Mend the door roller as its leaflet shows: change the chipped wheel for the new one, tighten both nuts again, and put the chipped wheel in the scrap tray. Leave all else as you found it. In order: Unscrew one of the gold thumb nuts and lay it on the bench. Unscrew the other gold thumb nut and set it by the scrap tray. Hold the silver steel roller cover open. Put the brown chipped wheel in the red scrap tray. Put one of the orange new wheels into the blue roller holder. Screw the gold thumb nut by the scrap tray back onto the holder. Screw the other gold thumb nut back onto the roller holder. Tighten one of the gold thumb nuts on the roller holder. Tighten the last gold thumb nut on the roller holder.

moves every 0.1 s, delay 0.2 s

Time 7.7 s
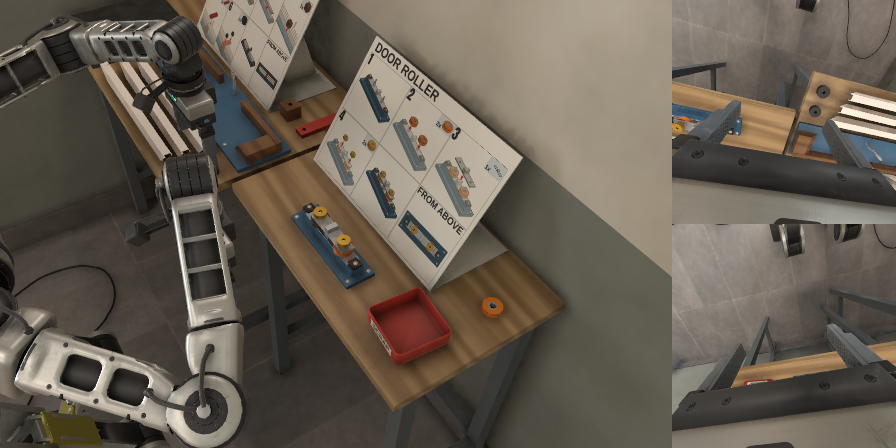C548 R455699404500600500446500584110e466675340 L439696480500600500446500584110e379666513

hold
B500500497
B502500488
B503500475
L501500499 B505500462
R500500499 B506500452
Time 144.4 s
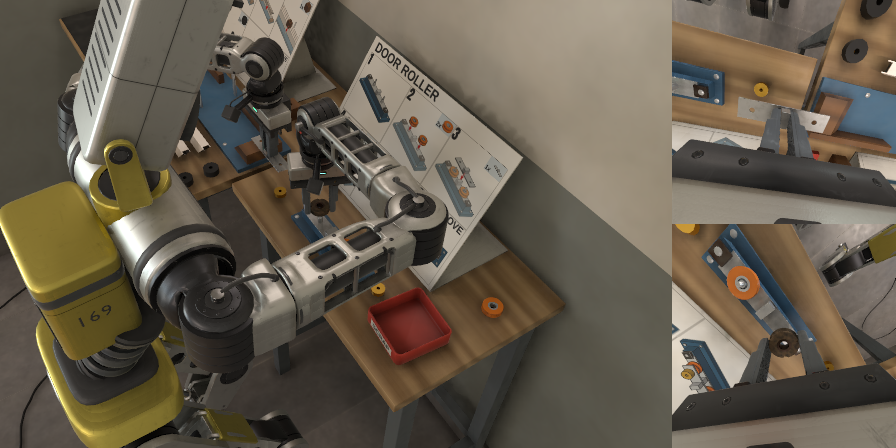C548 R495725467500600500401500485036e529666404 L469720503500600500447500585011e401671527

R507494491500504500500
R509494487500505500500
R511495484499507500500
R513497481499509500500
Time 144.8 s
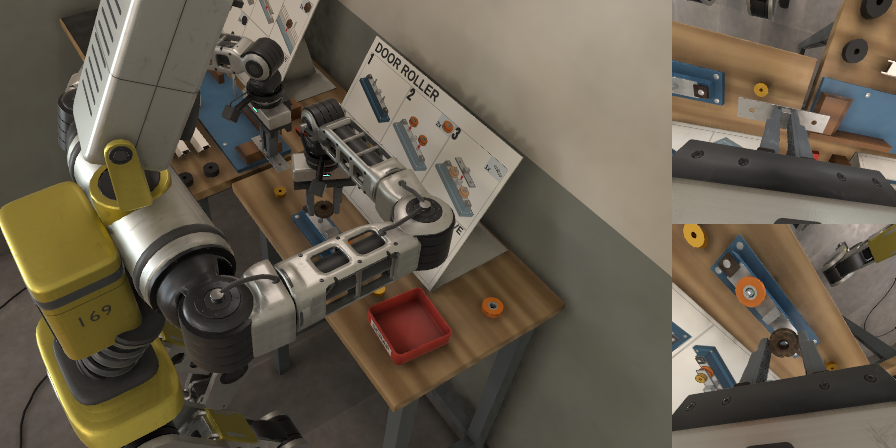C548 R498722463500600500400500491036e532665399 L469720503500600500447500585011e401671527

R514500479500509500500
R515501478500510500500
R515501478499510500500
R515500478499510500500
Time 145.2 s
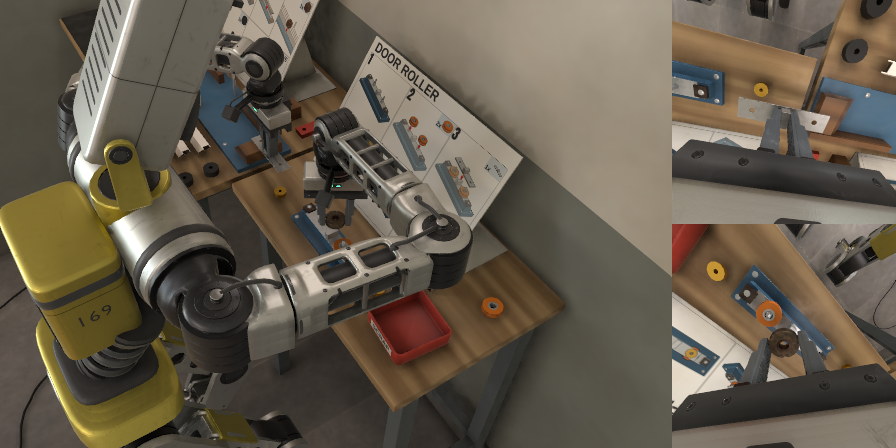C548 R503722456500600500400500503036e535664393 L469720503500600500447500585011e401671527

R515501478500510500500
R515501478500510500500
R515500478500511500500
R515499478500511500500
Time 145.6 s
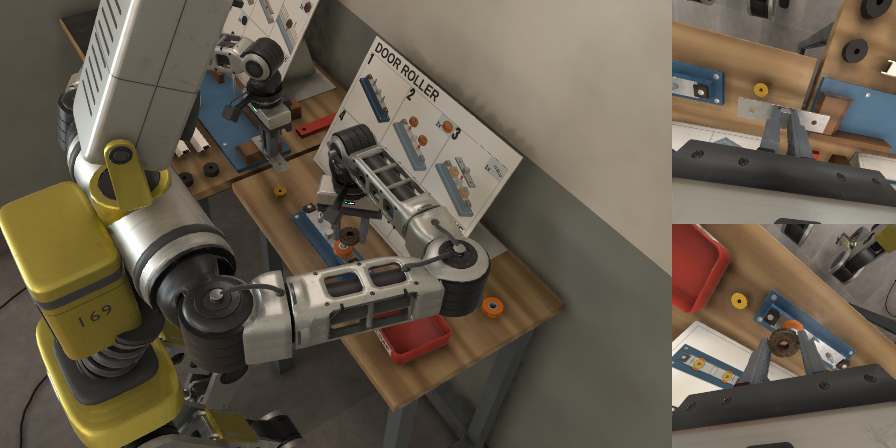C548 R510722446500600500402500518036e539664382 L469720503500600500447500585011e401671527

R515500478499510500500
R515500478499510500500
R515500478500510500500
R515500478500510500500
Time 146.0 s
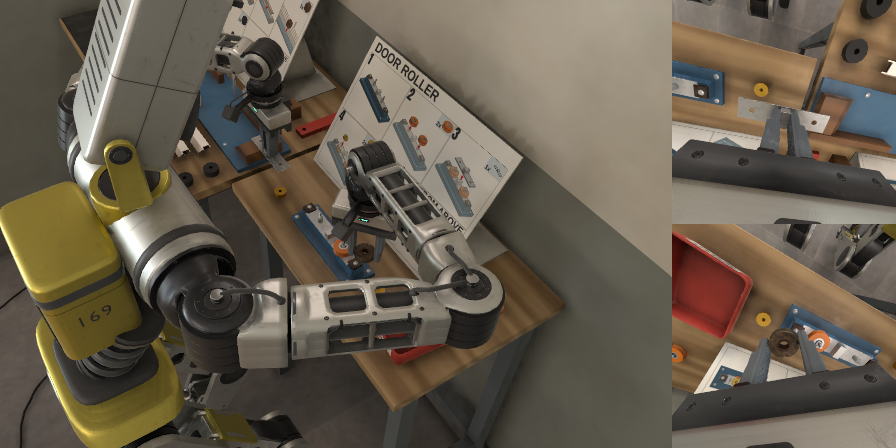C548 R517722435500600499407500536036e542664367 L469720503500600500447500585011e401671527

R514500479500510500500
R515499480500510500500
R515499480500509500500
R514500480499508500500
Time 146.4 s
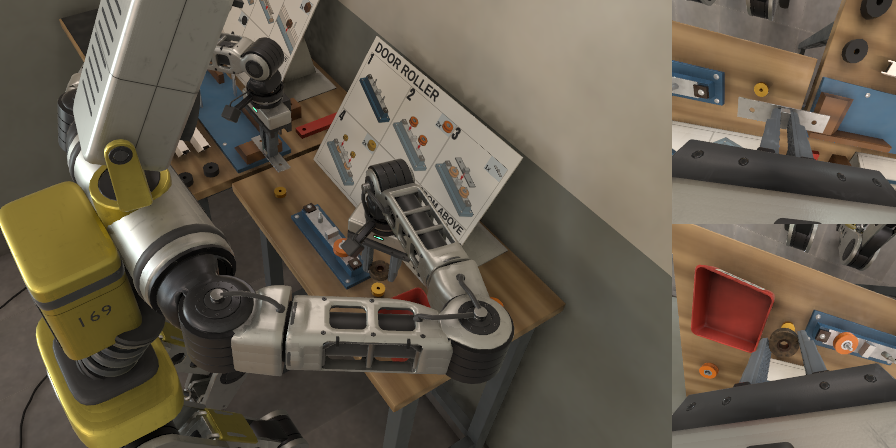C548 R523722426500600500413500550036e542664356 L469720503500600500447500585011e401671527

R514502481499508500500
R514507480500509500500
R514512478500509500500
R512516480500507500500
